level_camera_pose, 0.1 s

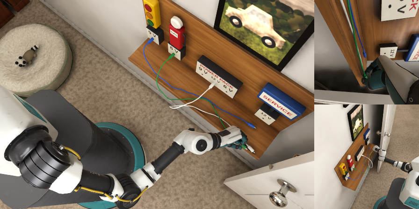R 257 1086 189, 64 68 -37, 65 -21 73, 1, tips 15 35 125, 16 58 126, 7 44 70, -10 41 63, -21 40 57. Base. Camera 1105, -7 95 32, 100 7 0
R564771297564568463565479573001t500500500i500500500m500500500r500500500l500500500 B500500500

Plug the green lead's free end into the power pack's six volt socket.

R563766297565567464562480576000t501507498i501493498m500500498r500500498l500500499
